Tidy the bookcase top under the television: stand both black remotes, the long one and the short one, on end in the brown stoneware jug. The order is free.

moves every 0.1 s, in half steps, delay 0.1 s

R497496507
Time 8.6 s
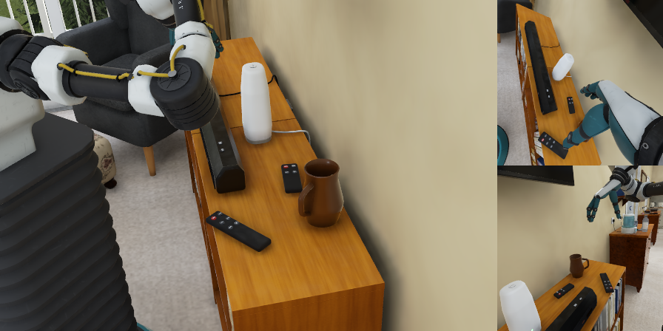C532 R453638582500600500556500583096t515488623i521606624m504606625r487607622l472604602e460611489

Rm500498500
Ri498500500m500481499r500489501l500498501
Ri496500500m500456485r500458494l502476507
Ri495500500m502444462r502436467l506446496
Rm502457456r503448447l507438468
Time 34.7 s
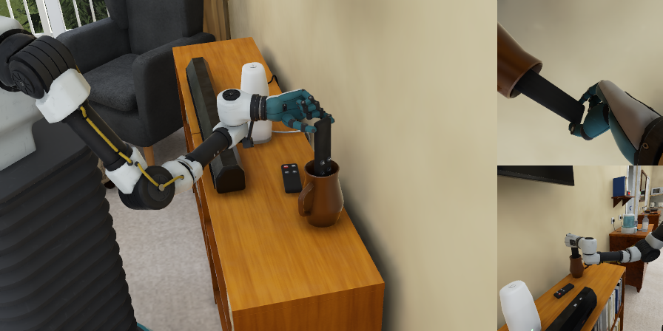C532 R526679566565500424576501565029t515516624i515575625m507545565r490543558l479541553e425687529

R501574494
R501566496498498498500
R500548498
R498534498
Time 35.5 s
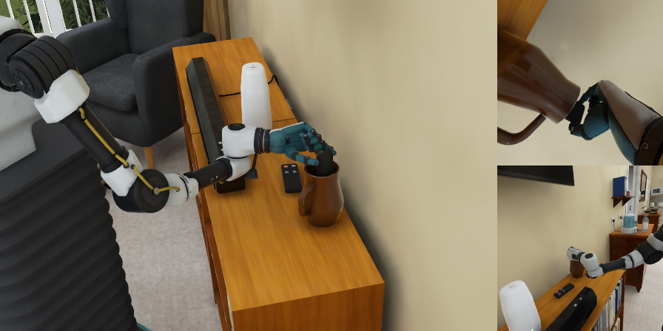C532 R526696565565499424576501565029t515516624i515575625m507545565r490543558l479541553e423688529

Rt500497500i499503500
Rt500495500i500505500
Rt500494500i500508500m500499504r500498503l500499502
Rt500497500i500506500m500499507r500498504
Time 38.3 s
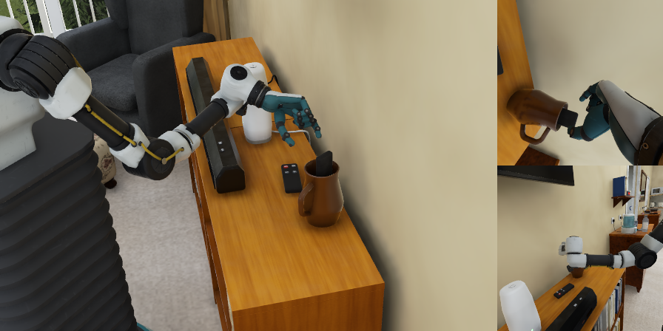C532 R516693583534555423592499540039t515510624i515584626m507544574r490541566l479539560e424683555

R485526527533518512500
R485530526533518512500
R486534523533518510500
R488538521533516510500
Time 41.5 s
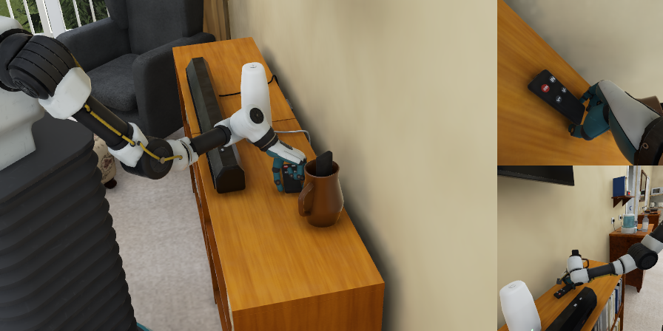C532 R509738597502597474600499505032t514513624i514578626m507544574r490541566l479539560e423683556

Rt501504500
Rt500505500i500499500
Ri501495499
Rt501509499i501490498m500500497r500500498l500500498
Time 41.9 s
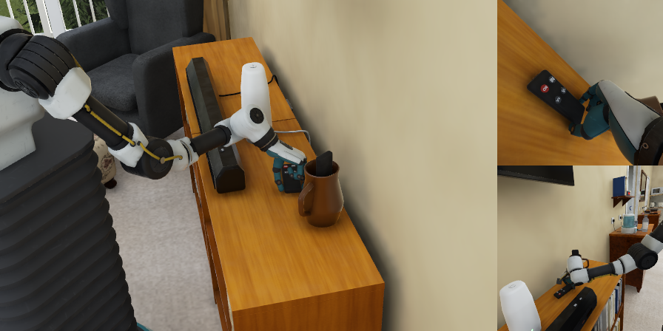C532 R509738597502597474600499505029t514516625i515576626m507544574r490541566l479539560e423683556

R496494499498500500500t501510499i501488498r499500497
R496482499492500500500t501508499i501491499m500500497l501500497
R496462503484500499500m500500497r500500497
R497440505473500499500t501507499i501493499m500500497r500500497l501500498
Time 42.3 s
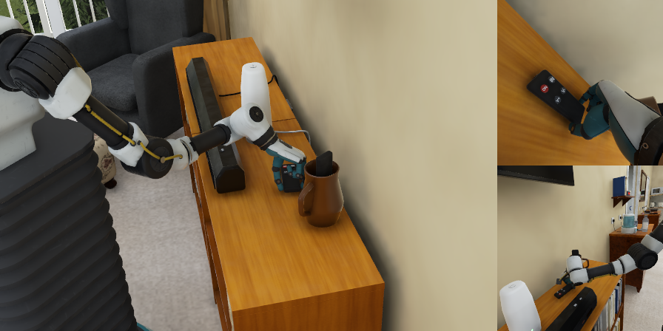C532 R509737597502596471600500505028t515516625i515574625m507544571r490541563l479539557e423683556

R497426507465500499500t500506499i500494499m500500497l500500498
R495422507461500498500m500500497r500500497l500500498
R497422507461500498500t500505499r500501498
R499420504463500499500i501495499l500501499
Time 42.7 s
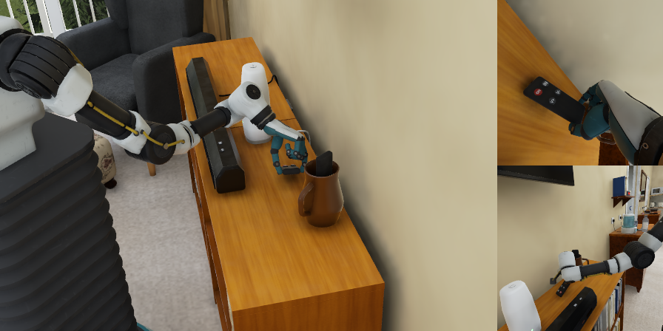C532 R509721598503584446600500505029t515516624i515575625m507544567r490541559l479539555e425677567

R498410502469500500500t500505500
R498398500479498498500r500501500
R499390496489496498500m500500501r500500501
R499384494496492499500
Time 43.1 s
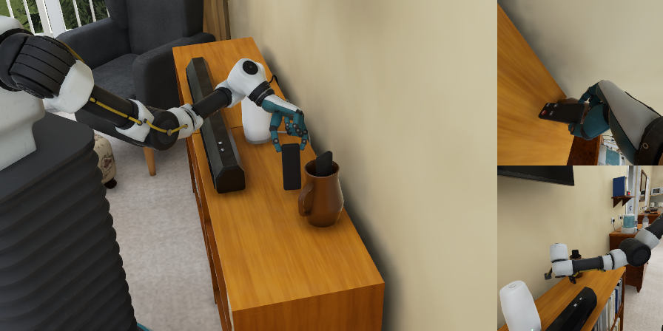C532 R509702597504575434600500506029t515515625i515574625m507544567r490542559l479540554e426673572

R502382487498486500500i500496500
R503384483498480500500
R505386476496476501500
R508392470496472499500l500500501
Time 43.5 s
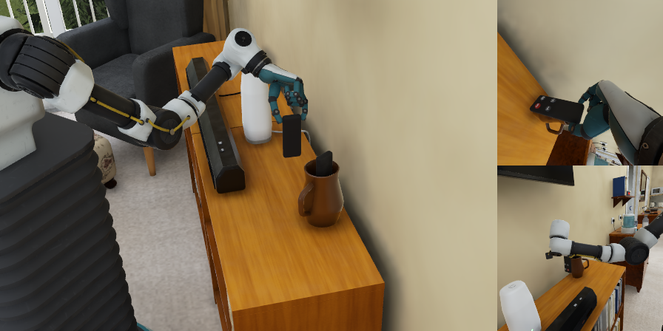C532 R510682595511574434599500517029t515516625i515575626m507544567r490541560l479540554e428672571

R514400458498468498500
R518418447498464498500
R522436438498464498500
R525456434498466498500
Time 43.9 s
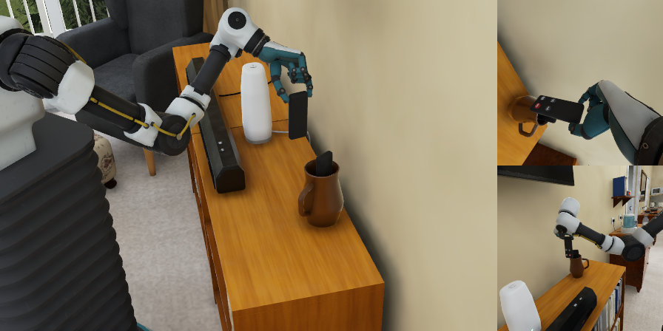C532 R515662584529573438591500542029t515516625i515575626m507544567r490541560l478540555e436673560

R524472436498468498500
R521486443498472498500
R517492454498478498500
R514496460498482500500
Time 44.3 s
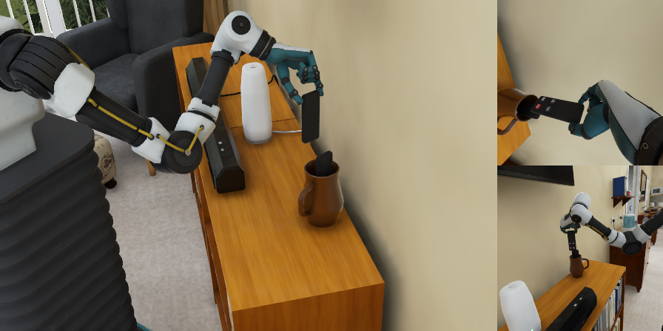C532 R520659574541571443582500558029t515516625i515575626m507544567r490541560l478540555e442674544

R509496472500486500500
R504496481500492500500
R500496490500496500500
hold
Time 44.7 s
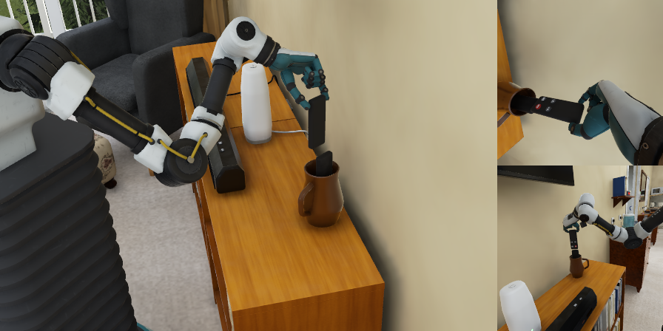C532 R523659569545571446576500564029t515516625i515575626m507544567r490541560l478540555e446671529

R498496500
hold
hold
R498502500
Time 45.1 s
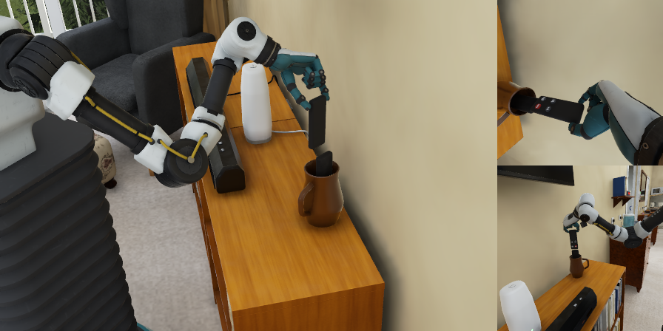C532 R523659569545571446576501565029t515516625i515575626m507544567r490541560l478540555e446671528

R498508502500502500500
R498524502
R498536502500502500500
R500548500
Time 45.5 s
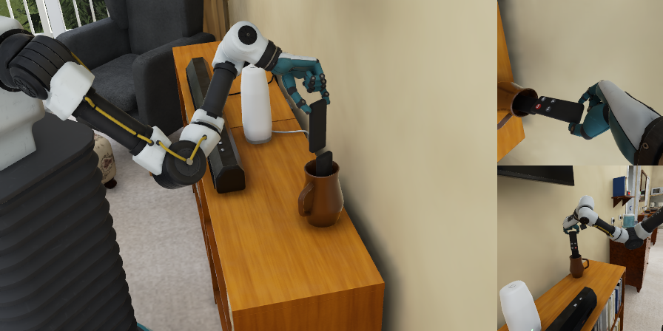C532 R523665569545571446577501564029t515516625i515575626m507544567r490541560l478540555e444673528

R500552500500502498500
R498556500499500496500
R494560501497500496500
R493568506495500495500
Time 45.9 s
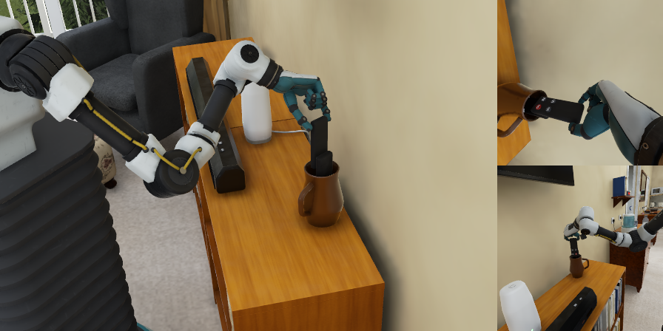C532 R524675569545570445577500564029t515516625i515575626m507544567r490541560l478540555e441676526

R493572506493500493500
R495576505
R496574501
R498564498
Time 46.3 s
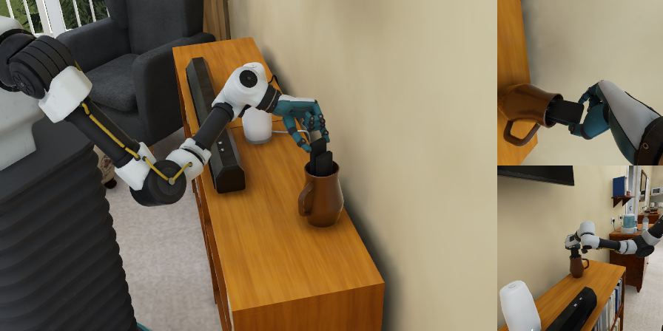C532 R523690570547567442577500563029t515516625i515575626m507544567r490541560l478540555e433682526

R498550498502500502500
R498532500
R498518500t499504499i501496499
R498506500t500501500i500499500
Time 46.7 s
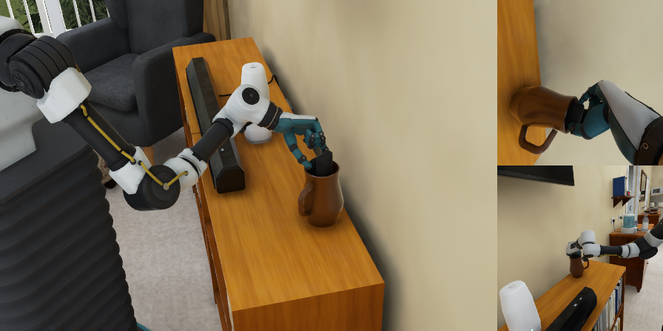C532 R523700570547568443577500563029t515516625i515575626m507544567r490541560l478540555e429684526

Rt500499500i500501500
Rt500497500i500503500
Rt500495500i500505500
Ri500508500m500500503r500500502l500500502
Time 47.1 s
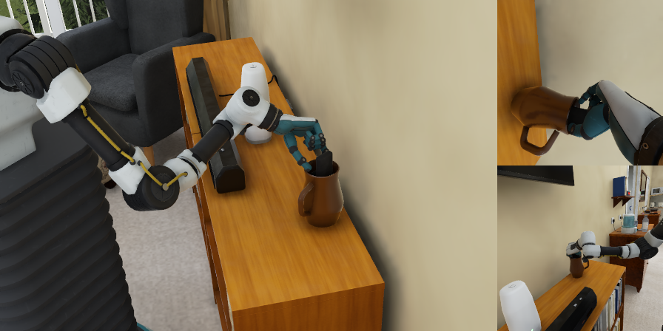C532 R523701569547568443577500563031t515514625i515577626m507544567r490541560l478540555e429684525

Ri500506500m500500505r500498503
Rt500499500i500503500m500500505r500498503
Rm500500504r500499503l500500502
hold
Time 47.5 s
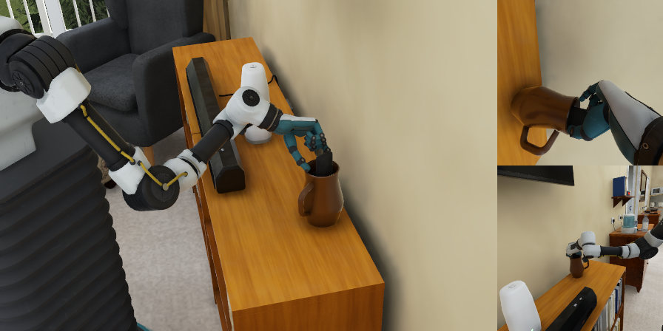C532 R523701569547568443577500563038t515510625i515584626m507543572r490539563l478540557e429684525

hold
Rr500501502l501499502
hold
R496494501l501499501
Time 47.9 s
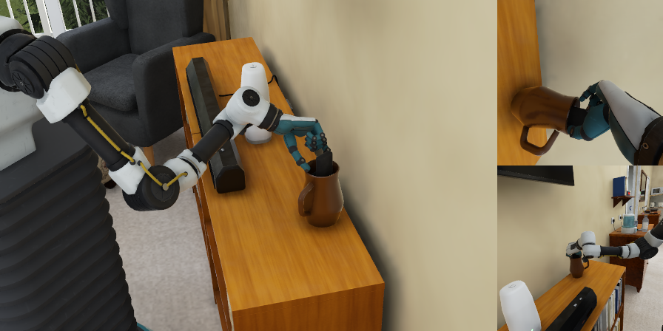C532 R523701569547568443577500563038t515510625i515584626m507543574r490540566l479540560e429684525

R496490501
R495478503
R490454510
R485430517t500499500i500502500
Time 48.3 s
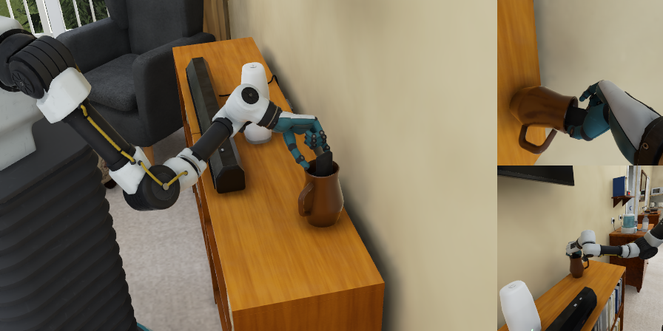C532 R522697570547568443577500564038t515510625i515584626m507543574r490541566l479539560e430684526

R480414524
R477406527t500495500i500504500
R473402530t500496500
R473408528t500496500i500504500
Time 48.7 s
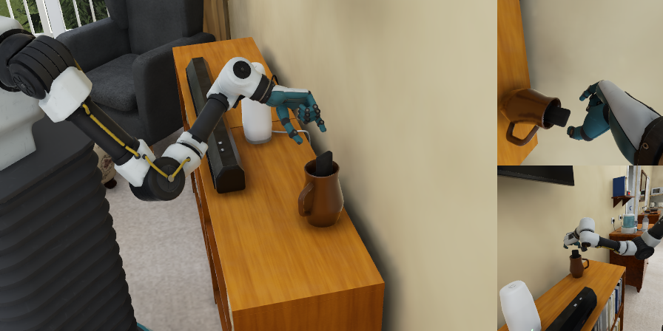C532 R518679575547568443577500564044t515507625i515587626m507543574r490541566l479539560e433682535

R478430523
R487454515
R493478506t500499500
R496490501
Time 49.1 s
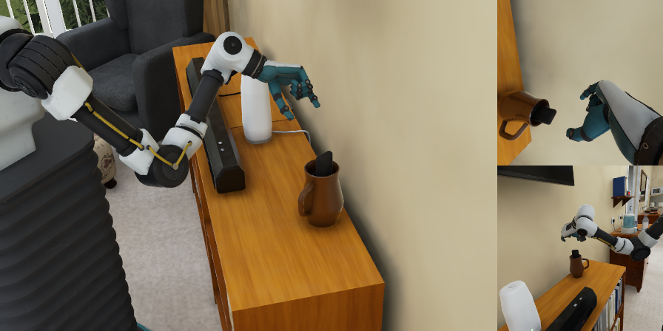C532 R515670579547568443577500563046t515505625i515589626m507543574r490541566l479539560e433681542

hold
hold
hold
hold
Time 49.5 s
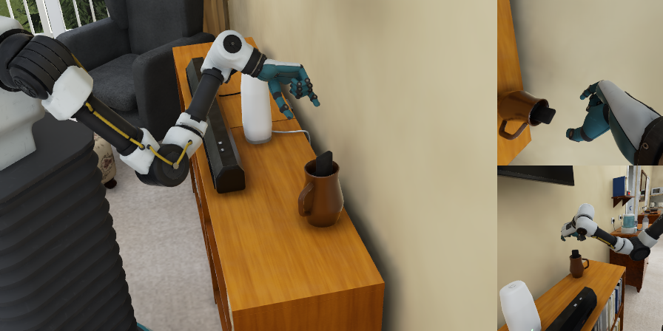C532 R515669579546568443577500563047t515504625i515589626m507543574r490541566l479539560e434680542

hold
hold
hold
hold
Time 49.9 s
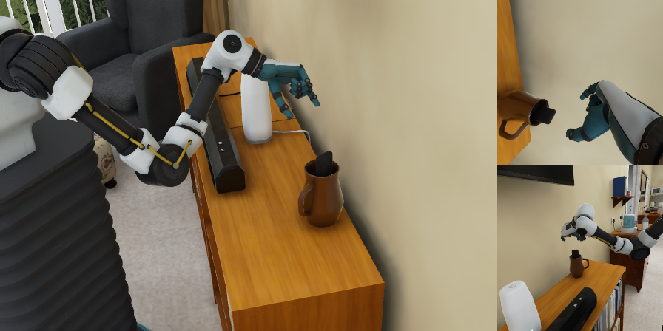C532 R515669579547568443577500563047t515504625i515589626m507543574r490541566l479539560e434680542

hold
hold
hold
hold
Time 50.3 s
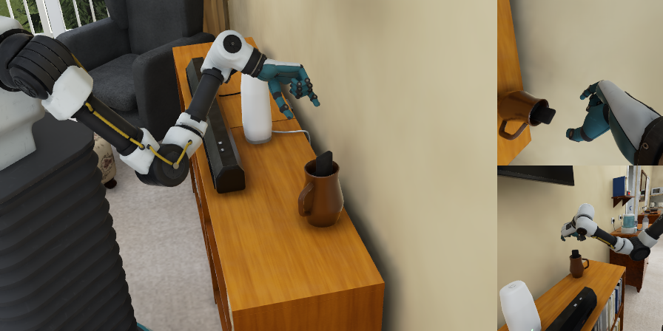C532 R515669579547568443577500563047t515504625i515589626m507543574r490541566l479539560e434680542

hold
hold
hold
hold
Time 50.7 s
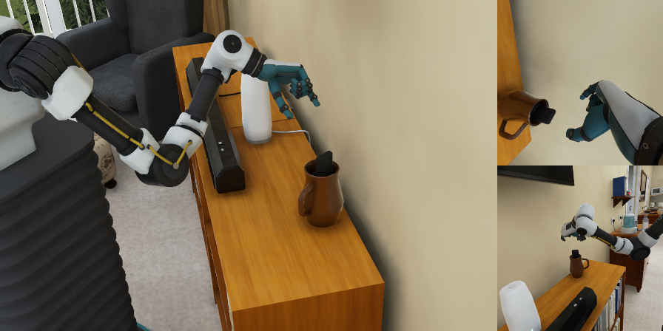C532 R515669579547568443577500563047t515504625i515589626m507543574r490541566l479539560e434680542

done
